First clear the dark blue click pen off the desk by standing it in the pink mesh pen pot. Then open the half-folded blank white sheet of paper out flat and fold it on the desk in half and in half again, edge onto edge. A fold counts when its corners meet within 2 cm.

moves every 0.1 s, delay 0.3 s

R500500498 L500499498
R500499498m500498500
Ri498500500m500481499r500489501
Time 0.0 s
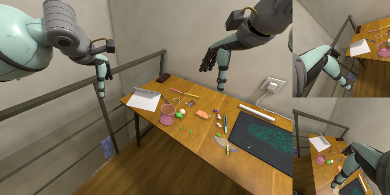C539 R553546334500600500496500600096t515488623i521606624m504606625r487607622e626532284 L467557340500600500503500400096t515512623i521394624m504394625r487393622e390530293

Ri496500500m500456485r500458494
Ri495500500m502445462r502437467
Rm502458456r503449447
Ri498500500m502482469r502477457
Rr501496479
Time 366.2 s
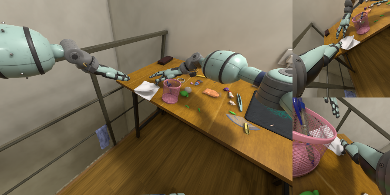C539 R531597397483598507409482537010t555604574i521604625m504653602r482645597e593543311 L464578363500600500436500423030t555396574i527357597m505347602r482355597e388519288

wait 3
Li499503504
Li498504505
Li498504505
Li499506506
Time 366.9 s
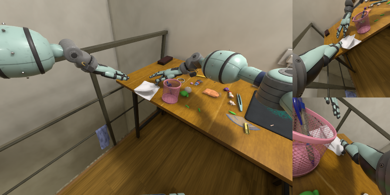C539 R531597397483598507409482537010t555604574i521605625m504653602r482645597e593543311 L463578364500600500436500423030t555396574i527357597m505347602r482355597e388519288

Li499507507
Li499507507
Li499505505
hold
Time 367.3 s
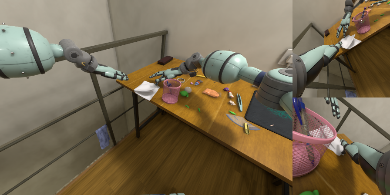C539 R531597397483598507409482537010t555604574i521604625m504653602r482645597e593543311 L463578364500600500436500423026t555396574i525363604m505347602r482355597e388519288

Li500501501
hold
hold
L501501503500501500500
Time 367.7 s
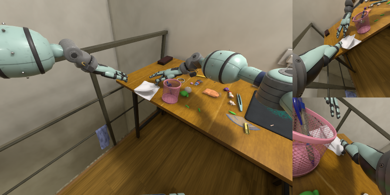C539 R531597397483598507409482537010t555604574i521604625m504653602r482645597e593543311 L463578364500600500436500423023t555396574i524369610m505347602r482355597e388519288

L503502508
L505503515500503500500
L507504521500504500500
L508505526500505500500e526514525
L509506527500505500500e529515526
L509505527501505500500e530516525
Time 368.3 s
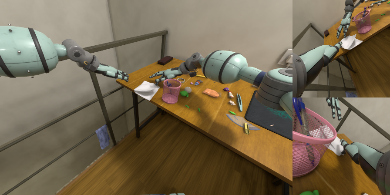C539 R531597397483598507409482537010t555604574i521604625m504653602r482645597e593543311 L465579369500600499433499425023t555396574i524369610m505347602r482355597e392521292

L509505527501505500500
L509505527501505500500
L509506526501505500500
L509507522501504500500
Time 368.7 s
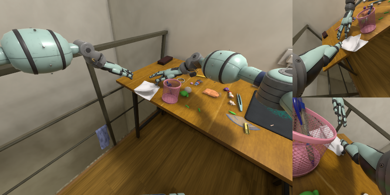C539 R531597397483598507409482537010t555604574i521604625m504653602r482645597e593543311 L468581381500600499428499430023t555396574i524369610m505347602r482355597e401525300

L509509517
L510510513500501500500
L510511510
L510511508
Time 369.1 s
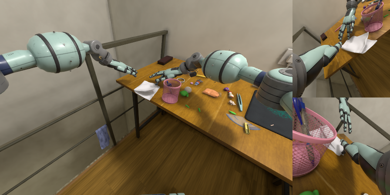C539 R531597397483598507409482537010t555604574i521604625m504653602r482645597e593543311 L472584392500600500424500435023t555396574i524369610m505347602r482355597e412531306

L509510507
L508507504
L505504502
hold
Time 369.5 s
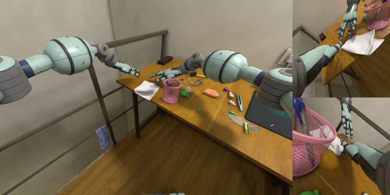C539 R531597397483598507409482537010t555604574i521605625m504653602r482645597e593543311 L476589397500600499423499436023t555396574i524369610m505347602r482355597e419535310

L500500498
hold
hold
L501500497
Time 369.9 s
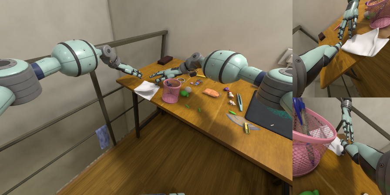C539 R531597397483598507409482537010t555604574i521604625m504653602r482645597e593543311 L478591398500600499423500436023t555396574i524369610m505347602r482355597e421536310

L501502497
L502506497
L503509496
L504509495
L504508495
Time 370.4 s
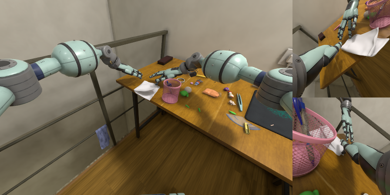C539 R531597397483598507409482537010t555604574i521604625m504653602r482645597e593543311 L478592398500600499423500436023t555396574i524369610m505347602r482355597e421537310

L504505495e513506504
L505502495
L504499495
L503499496
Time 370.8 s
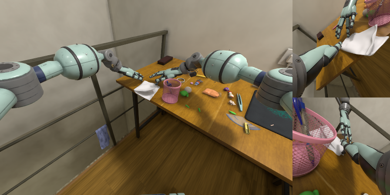C539 R531597397483598507409482537010t555604574i521604625m504653602r482645597e593543311 L480596397500600499424500436023t555396574i524369610m505347602r482355597e421538310

hold
hold
L500499497
Ri500495502
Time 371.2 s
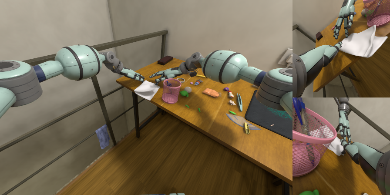C539 R531597397483598507409482537010t555604574i521604625m504653602r482645597e593543311 L481596397500600499423500436023t555396574i524369610m505347602r482355597e421537310

hold
Ri501496501
Ri501499500
R499502498i501503499
R498502498i500506498
R497502499
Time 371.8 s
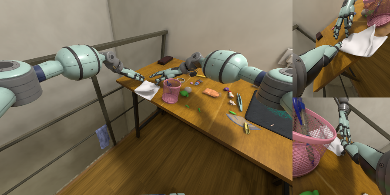C539 R531597398483598507409482537009t555604574i521602625m504653602r482645597e593543311 L481596396500600499423500436023t555396574i524369610m505347602r482355597e421537310

R495501500i499506498
R495500500i499504498
R495499499i499501499
R496499499i500497501
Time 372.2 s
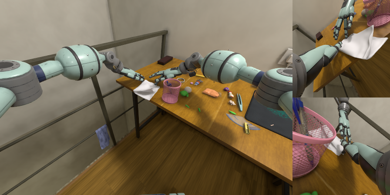C539 R530597398483598507409482537012t555604574i521608623m504653602r482645597e591543312 L481596396500600499423500436023t555396574i524369610m505347602r482355597e421537310

R497499499i500495502
R498499498i501495502
Ri501494502
hold
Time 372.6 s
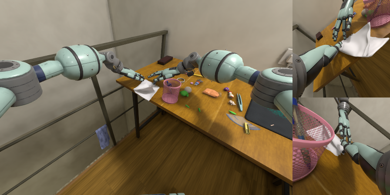C539 R529597399484598507409482537011t555604574i521607623m504653602r482645597e589543312 L481596396500600499424500436023t555396574i524369610m505347602r482355597e421537310

Ri502494502
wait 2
Ri501494502
Ri500494502
R501501497i499494502
R502501496i498494502
R503501496i497497501
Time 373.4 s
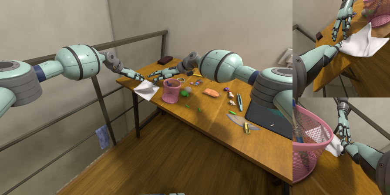C539 R528597399483598507409482537009t555604574i522604625m504653602r482645597e589543312 L481596396500600499424500436023t555396574i524369610m505347602r482355597e421537310

R505502496i497499500 L499499498
R505501496i498503499 L497498499
R505501495i500505498 L495496500
R504501496i503506498 L493492499
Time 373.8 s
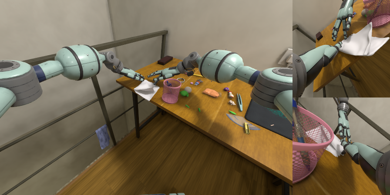C539 R529597399483598507409482537009t555604574i520603625m504653602r482645597e590543312 L481596396500600499423500436023t555396574i524369610m505347602r482355597e421537310

R503500496i505504499 L491488497
Ri506501500 L488482494
Ri505496502 L487478490
Ri502492503 L487476485
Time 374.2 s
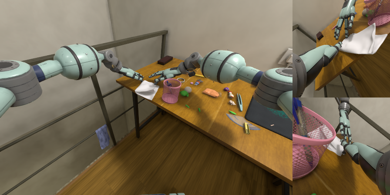C539 R530597398483598507409482537012t555604574i520609623m504653602r482645597e592543311 L479594397500600499423500436023t555396574i524369610m505347602r482355597e420536310

Ri498489504 L491483487
Ri494490503
Ri493490503
Ri493492502 L501499499
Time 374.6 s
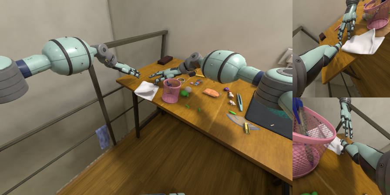C539 R531597398484598507409482537011t555604574i525607624m504653602r482645597e592543311 L474586393500600500423500436023t555396574i524369610m505347602r482355597e412532307

Ri494496501
R500499497500500500500i497501499 L500500498
Ri502506498 L501502499
R501501498500500499500i507506499 L503505502
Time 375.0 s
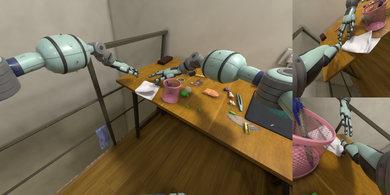C539 R530597398483598507409481537008t555604574i518601626m504653602r482645597e592543311 L473585393500600499423500436023t555396574i524369610m505347602r482355597e412532307

R501501497499500498500i507506499 L503502501501500500500
Ri508505498 L497493493501499500500
Ri507504498 L491485482501498500500
Ri504504498 L490485471501496499500
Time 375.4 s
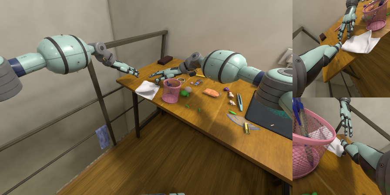C539 R531597398483598507409482536010t555604574i520605624m504653602r482645597e592543311 L474586394500600499423500436023t555396574i524369610m505347602r482355597e414533307

Ri499506498 L493491464502494499500
Ri493506497 L495495460502493499500e475487483
Ri493503498 L496497457501493499500e477487482
Ri496498501 L497498456501493498500e479489482
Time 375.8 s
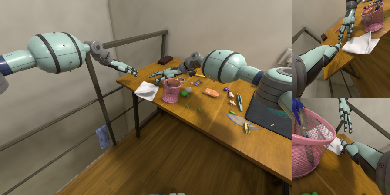C539 R531597397484598506409483537011t555604574i526607624m504653602r482645597e592543311 L471582386501600501426501433023t555396574i524369610m505347602r482355597e402527301

Ri500497501 L496498456501493498500e481491482
L496498456501493498500
L499499457501492498500
Ri501495502 L504502460501493498500
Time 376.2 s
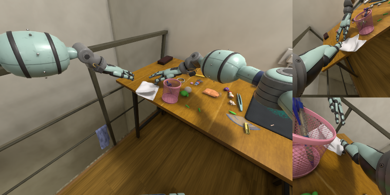C539 R531597397484598506409483537012t555604574i520608623m504653602r482645597e592543311 L469581369503600504434505425023t555396574i524369610m505347602r482355597e391520291

Ri501496502 L511507464501494497500
R500500498i501499501 L519512467501494495500
L524515469501494494500
L526515470502495494500
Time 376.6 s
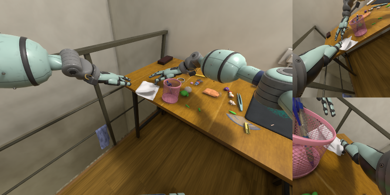C539 R531597397484598506409483537011t555604574i521606624m504653602r482645597e592543312 L470581352505600507442509419023t555396574i524369610m505347602r482355597e384519284

R500500497 L526515471502495495500
Ri499496501 L526515472502495495500e511517517
Ri499494502 L524513475502495495500
L518509481502497496500
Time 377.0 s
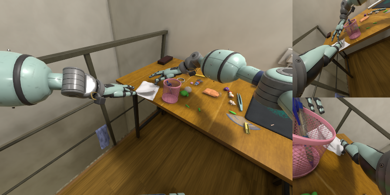C539 R531597398484598506409482537011t555604574i521606624m504653602r482645597e592543311 L479587340513599510449515415023t555396574i524369610m505347602r482355597e384525287

L511506487501498497500
hold
Ri501496501
hold
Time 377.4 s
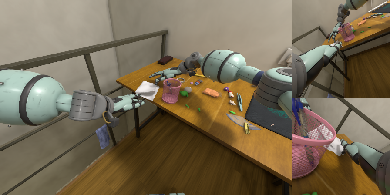C539 R530597398483598506409482536010t555604574i521605624m504653602r482645597e592543311 L488592331518597514456521413023t555396574i524369610m505347602r482355597e388531292

Ri501498501
Ri501494502
L501499499
Ri500495502 Li502496496
